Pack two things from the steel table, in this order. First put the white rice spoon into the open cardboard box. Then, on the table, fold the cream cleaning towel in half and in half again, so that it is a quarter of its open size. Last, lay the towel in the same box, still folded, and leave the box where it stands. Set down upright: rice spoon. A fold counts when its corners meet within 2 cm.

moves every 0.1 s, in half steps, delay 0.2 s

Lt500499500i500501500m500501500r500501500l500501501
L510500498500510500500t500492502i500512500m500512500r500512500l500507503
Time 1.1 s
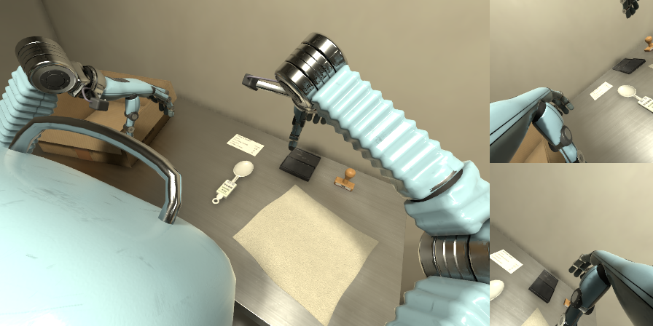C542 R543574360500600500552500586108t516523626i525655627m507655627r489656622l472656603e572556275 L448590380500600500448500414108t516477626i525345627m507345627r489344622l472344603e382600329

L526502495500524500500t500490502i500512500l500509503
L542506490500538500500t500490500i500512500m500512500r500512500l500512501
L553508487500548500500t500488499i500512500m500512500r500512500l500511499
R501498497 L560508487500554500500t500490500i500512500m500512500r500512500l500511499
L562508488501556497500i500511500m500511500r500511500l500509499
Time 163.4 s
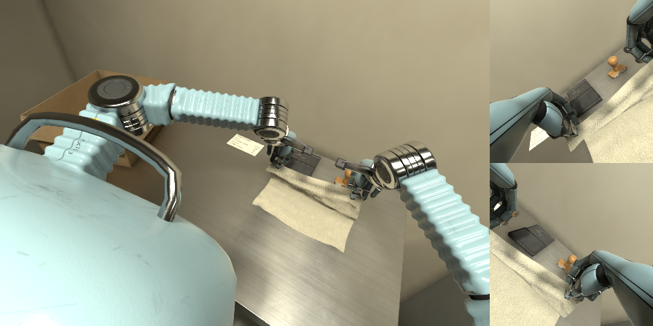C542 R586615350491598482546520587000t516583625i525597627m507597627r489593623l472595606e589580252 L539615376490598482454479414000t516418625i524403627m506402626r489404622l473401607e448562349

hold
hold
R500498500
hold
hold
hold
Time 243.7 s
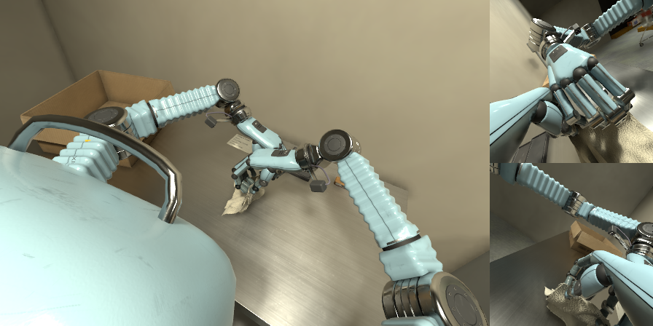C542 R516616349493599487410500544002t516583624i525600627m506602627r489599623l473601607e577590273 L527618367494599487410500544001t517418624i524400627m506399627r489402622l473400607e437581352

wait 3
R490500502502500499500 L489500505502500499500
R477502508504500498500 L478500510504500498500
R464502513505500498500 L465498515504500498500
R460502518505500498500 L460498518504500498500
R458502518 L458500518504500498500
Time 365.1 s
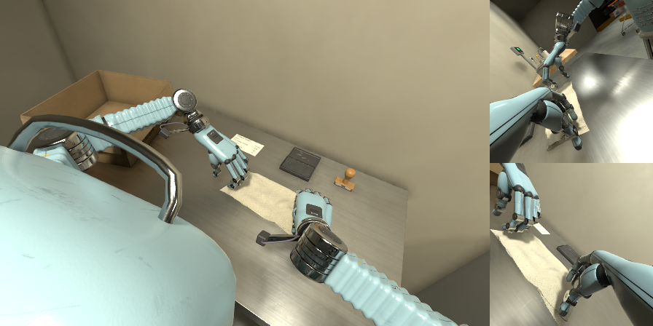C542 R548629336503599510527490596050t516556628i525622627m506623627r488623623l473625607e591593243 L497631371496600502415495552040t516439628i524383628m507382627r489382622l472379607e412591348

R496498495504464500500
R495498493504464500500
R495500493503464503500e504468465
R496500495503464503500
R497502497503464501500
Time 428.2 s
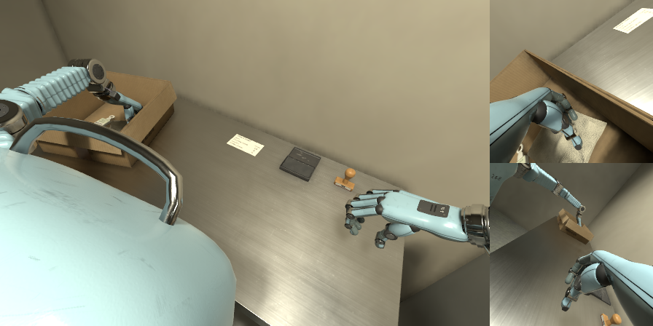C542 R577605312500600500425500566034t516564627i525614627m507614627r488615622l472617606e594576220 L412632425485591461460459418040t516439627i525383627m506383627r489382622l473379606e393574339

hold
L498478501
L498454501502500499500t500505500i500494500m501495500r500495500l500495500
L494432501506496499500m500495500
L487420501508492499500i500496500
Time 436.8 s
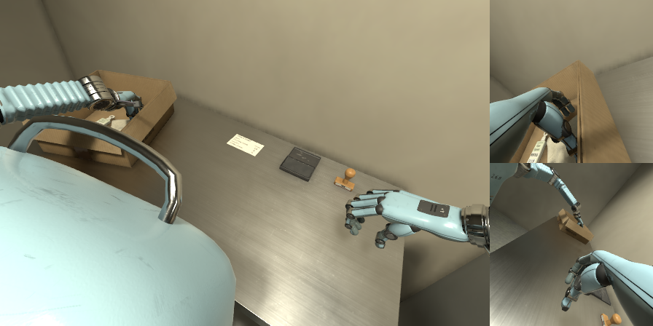C542 R577605312500600500425500566034t516564627i525614627m507614627r488615622l472617606e594576220 L414625431507600502512502401096t516467627i525355628m506355627r488354623l472351606e380564326

L499524498
L499522498
L500514500
hold
hold
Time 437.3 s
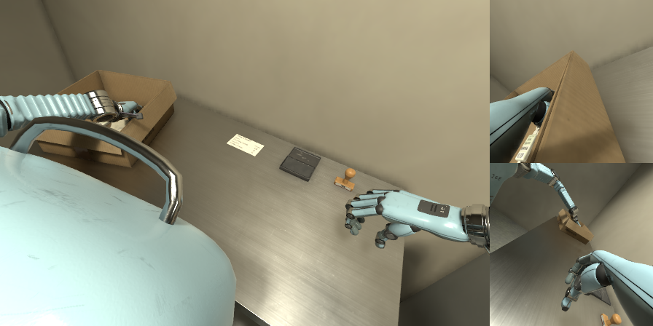C542 R577605312500600500425500566034t516564627i525614627m507614627r488615622l472617606e594576220 L414633431507600503512502401096t516467627i525355628m506355627r488354623l472351606e380567328

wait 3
L499502498
hold
L500502500
L500502500
hold
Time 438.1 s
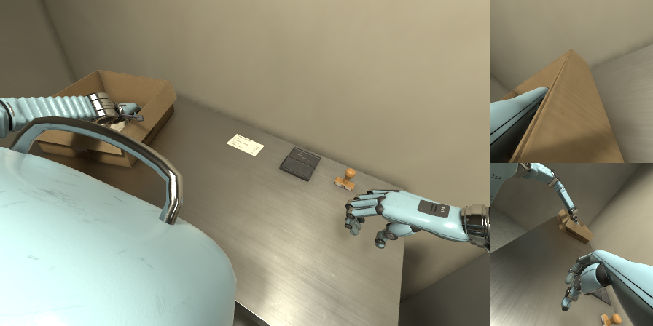C542 R577605312500600500425500566034t516564627i525614627m507614627r488615622l472617606e594576220 L414634431507600503512502401096t516467627i525355628m506355627r488354623l472351606e380567328

L502502499
L502504499
hold
L500504500
hold
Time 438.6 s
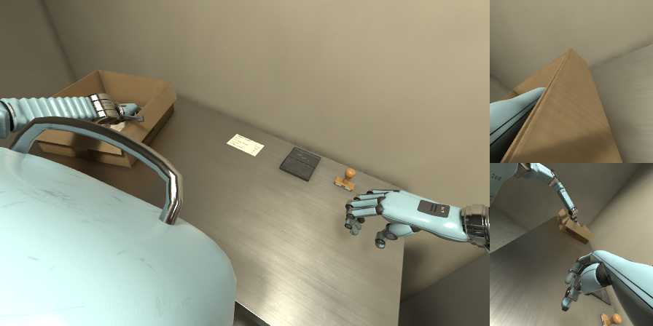C542 R577605312500600500425500566034t516564627i525614627m507614627r488615622l472617606e594576220 L414635431507600503512502401096t516467627i525355628m506355627r488354623l472351606e381567328

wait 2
Li500500499
L499506498
hold
L500508500497500499500
hold
Lt500501500i500500501
L500510500
hold
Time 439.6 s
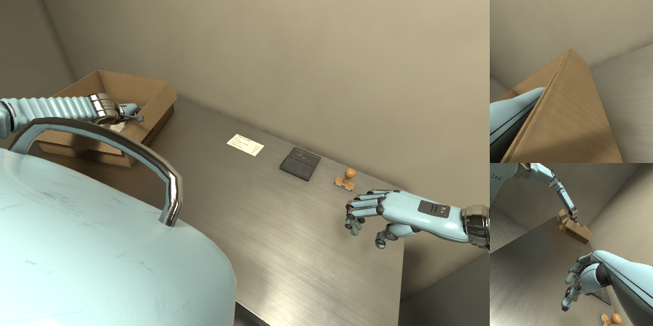C542 R577605312500600500425500566034t516564627i525614627m507614627r488615622l472617606e594576220 L414635431508600502512501401096t516467626i525355627m506355627r488354623l472351606e381568328

L501510497
Li500499500
Lt501500500m500499501
hold
L500512500t501499500
Lt500499500m500500501
hold
R499500503 Lr500503500l500504500
L500510500t500496501i500502501m500501501r500506500l500506500
L499510503t500493501i500505501m500503500
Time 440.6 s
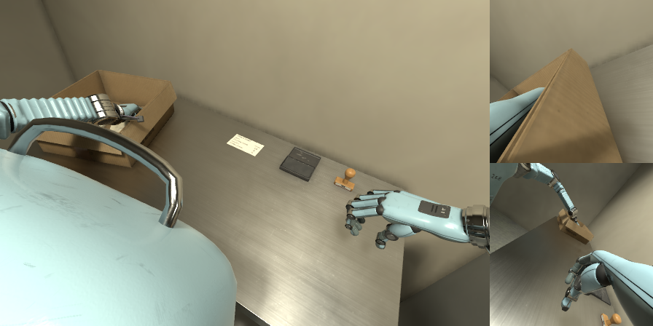C542 R577605312500600500425500566034t516564627i525614627m507614627r488615622l472617606e594576220 L414635431508600503512502401097t516468626i525354627m506355627r488354623l472351606e381568328

L500510504t500492501i500506501m500504500
L500510504t500492502i500507501m500504501r500502500l500502500
L500510504t500492502i500507501m500505501r500504500l500503500
L500510504t500493501i500507501m500505501r500504500l500504500
L499512503
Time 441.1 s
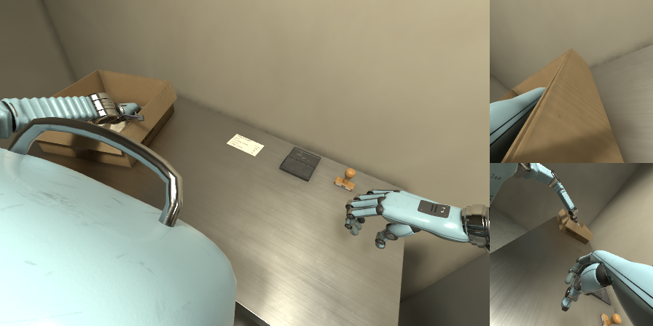C542 R577605312500600500425500566034t516564627i525614627m507614627r488615622l472617606e594576220 L414635432508600503512502401084t516460628i525360628m506359627r489360623l472359606e381568329

Lt500495500i500505500m500504500r500503500l500502500
Lt500497500i500504500r500504500l500503500
Lt500499500i500503500r500504500l500503500
Li500502500m500502500r500504500l500503500
Ll500502500
Li500501500l500502500
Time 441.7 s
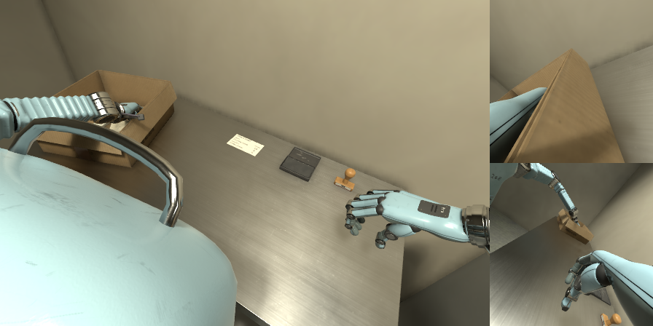C542 R577605312500600500425500566034t516564627i525614627m507614627r488615622l472617606e594576220 L414635433508600502512501401074t516455628i525365628m506364627r489368622l473366606e382568329

L500494500t500500499
L499484498r500501500
L499472498m500501500r500502500
L499462498i500501500m500502500r500502500l500502500
L500452500t500506500i500496500m500497500r500491500l500491500
L501442502t500508499m500495500r500490500l500491500
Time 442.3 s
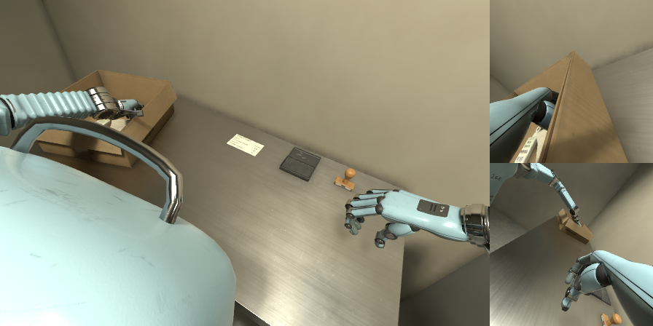C542 R577605312500600500425500566034t516564627i525614627m507614627r488615622l472617606e594576220 L414630433508600502512501401071t517453628i525366628m506366627r489370622l473367606e381567329

L498430501t500499500i500503500m500502500r500499500l500499500
L494422501l500504500
L489418500r500504500
L486416502
L481420497498504501500t500495500i500504500m500505500r500505500l500504500
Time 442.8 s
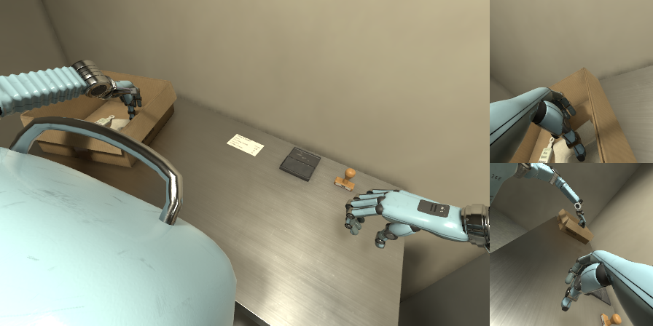C542 R577605312500600500425500566034t516564627i525614627m507614627r488615622l472617606e594576220 L413613433508600502512501401071t517455628i525368628m506367627r489367623l472364607e380563327

L476424491495512504500
L474432485493520505500t499499500i500500499m500501500l500504500
L471444480492524506500t499497500i500502500m500501500
L471454478492526506500t499500500i500500499
L471456478492528506500t500496500i500502500m500502500
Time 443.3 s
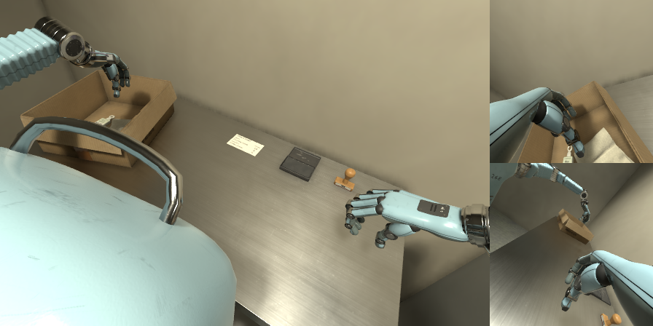C542 R577605312500600500425500566034t516564627i525614627m507614627r488615622l472617606e594576220 L407592431505600497502497400063t516451628i525370627m506371627r489372623l472369606e380559324

L473462479492524506500t501500500
L479470483494518507500
L489480490495512504500t500501500
hold
hold
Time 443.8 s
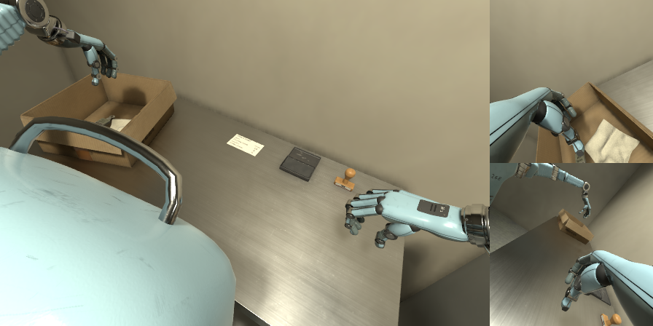C542 R577605312500600500425500566034t516564627i525614627m507614627r488615622l472617606e594576220 L400582425498599490481490402060t517449628i525373627m506373627r489372623l472369606e380557323

L497500499
hold
L511500500501500502500
L530500500
L552498499
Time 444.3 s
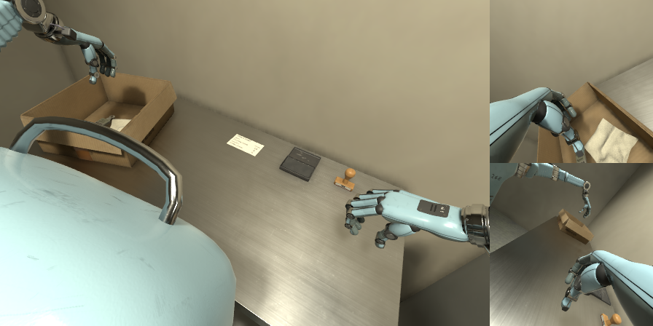C542 R577605312500600500425500566034t516564627i525614627m507614627r488615622l472617606e594576220 L400582425498599489480489403060t516449628i525373627m506373627r489372623l472369606e380557324

L565498498
L571498497
L571498497
L560498498
L548500499e513496510
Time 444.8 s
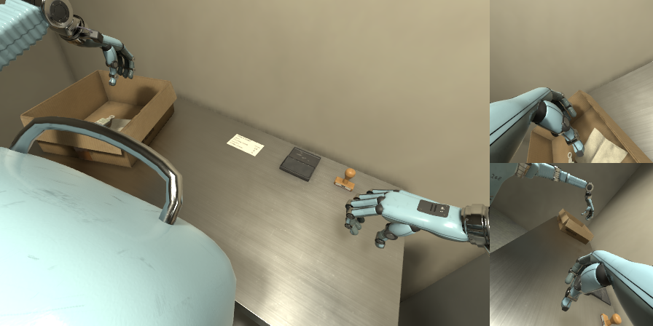C542 R577605312500600500425500566034t516564627i525614627m507614627r488615622l472617606e594576220 L416581424497599490480489403060t516449628i525373627m506373627r489372623l472369606e382558327

L530500498
L513498499502502499500
hold
hold
hold
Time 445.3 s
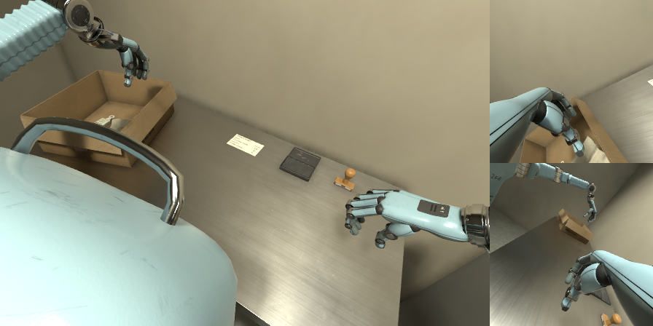C542 R577605312500600500425500566034t516564627i525614627m507614627r488615622l472617606e594576220 L425581424497599490479490403060t516449628i525373627m506373627r489372623l472369606e385557329

L485524506497492499500t500512499i500488500m500488500r500489500l500488500
L470548515493484499500t500518499i500482500m500482500r500482500l501485501
L460564524492480497500
L458572525491478495500
L461574521492480497500l499497499
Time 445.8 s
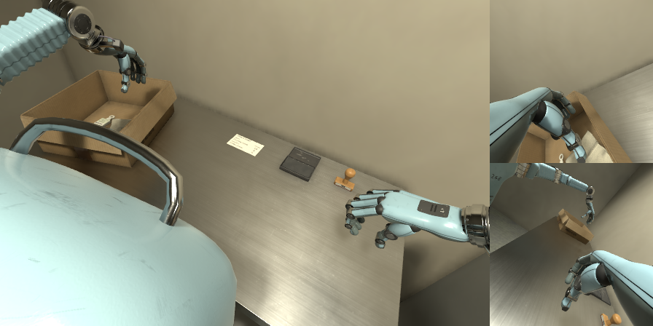C542 R577605312500600500425500566034t516564627i525614627m507614627r488615622l472617606e594576220 L420588426499599487486487402087t516462627i525358628m506358628r489357623l473355607e385558329

L467574519495482498500l499497499
L478574514497486497500
L487572510499492498500
L493568505
L501566502
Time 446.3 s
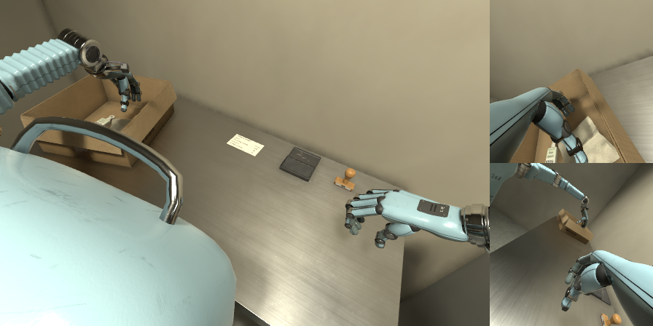C542 R577605312500600500425500566034t516564627i525614627m507614627r488615622l472617606e594576220 L412609432505598481502481402095t516467627i525355627m506355627r489354623l472351606e386563332

L503566501500500500500
L503562503
L501548502
L500534500
L500524500
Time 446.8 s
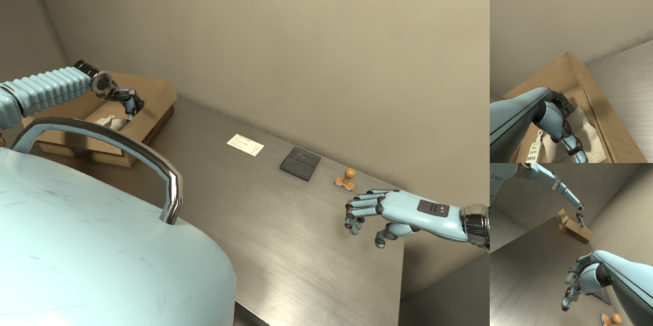C542 R577605312500600500425500566034t516564627i525614627m507614627r488615622l472617606e594576220 L413627433505598481502481402095t516467627i525355627m506355627r489354623l472351606e385568333

L498522501
L497512508
L496504515e514502511
L497502519
L497498519
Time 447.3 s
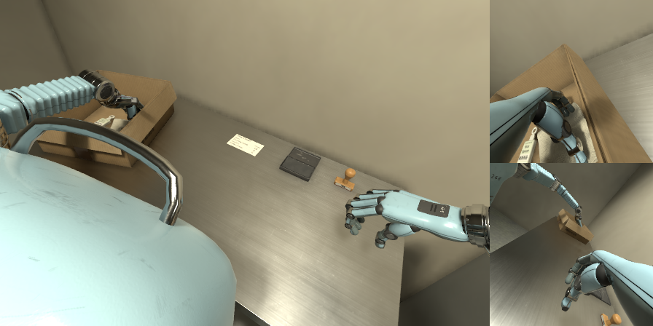C542 R577605312500600500425500566034t516564627i525614627m507614627r488615622l472617606e594576220 L412632434505598481502481402095t516467627i525355627m506355627r489354623l472351606e386571334

L497492514
L497480508
L497466499
L497452493
L495438483
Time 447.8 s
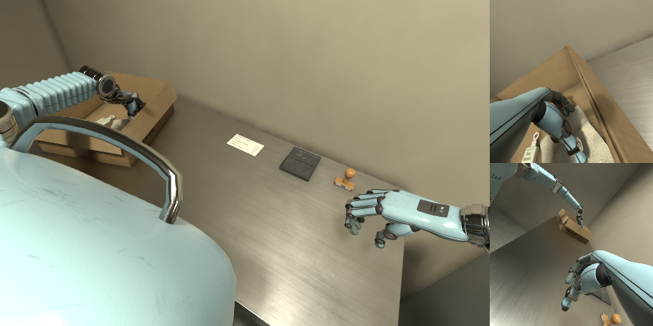C542 R577605312500600500425500566034t516564627i525614627m507614627r488615622l472617606e594576220 L411630438505598481502481402095t516467627i525355627m506355627r489354623l472351606e390572337

L493432475
L496436476
L496450482
L498474490
hold
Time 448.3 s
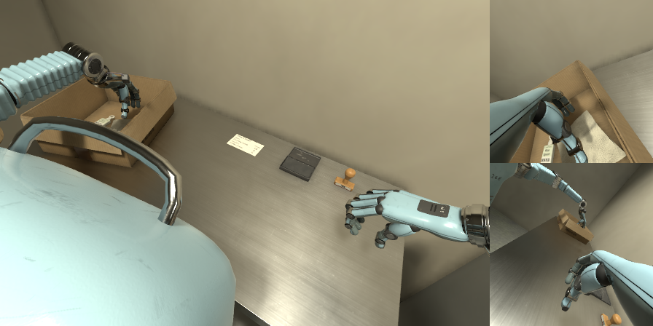C542 R577605312500600500424500566034t516564627i525614627m507614627r488615622l472617606e594576220 L410613433505598482503482402095t516467627i525355627m506355627r489354623l472351606e386565332

hold
hold
L492472492503506501500t500489501i500512500m500512500r500512500l500512500
L483444486503512503500
L476426480505516502500i500505500m500505500r500510500l500509499
L473418479507518501500t500496500i500503500m500503500
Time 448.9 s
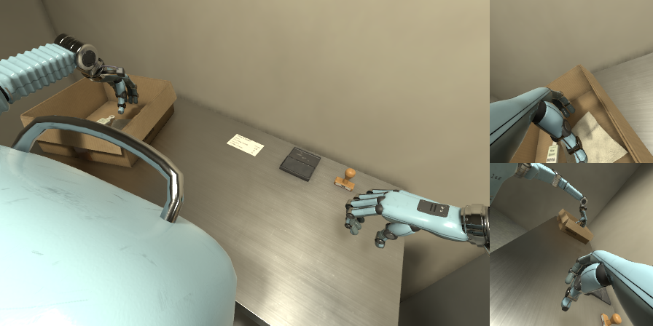C542 R577605312500600500425500566034t516564627i525614627m507614627r488615622l472617606e594576220 L409607431504598482499482402082t516461627i525362627m506362627r489361623l473360607e384564331

L471416480506520504500t500499500m500501500
L473420479506520504500t500498500m500503500
L479432483505516502500t500497500i500502500m500501500
L485450487504510500500t500501500i500501500
L490474493t500501500
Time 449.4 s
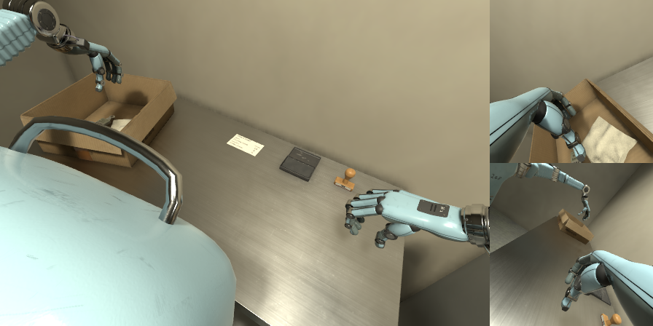C542 R577605312500600500424500566034t516564627i525614627m507614627r488615622l472617606e594576220 L401586426498599488483488402071t516455628i525367627m506367627r489367623l472364606e381558325

L497492497500502500500t500501500
hold
Lt500499500
hold
hold
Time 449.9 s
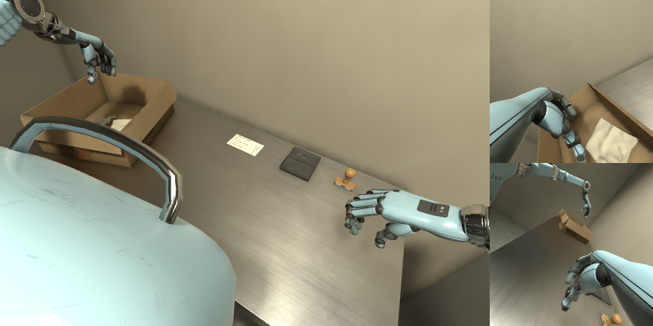C542 R577605312500600500425500566034t516564627i525614627m507614627r488615622l472617606e594576220 L400581425498599489479489403071t516455628i525368627m506367627r489367623l472364606e380557324

hold
hold
hold
hold
hold
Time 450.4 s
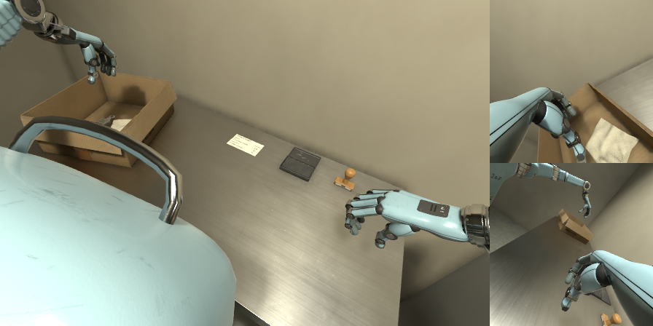C542 R577605312500600500425500566034t516564627i525614627m507614627r488615622l472617606e594576220 L400581425498599489479489403070t516454628i525368627m506367627r489367623l472364606e380557324

hold
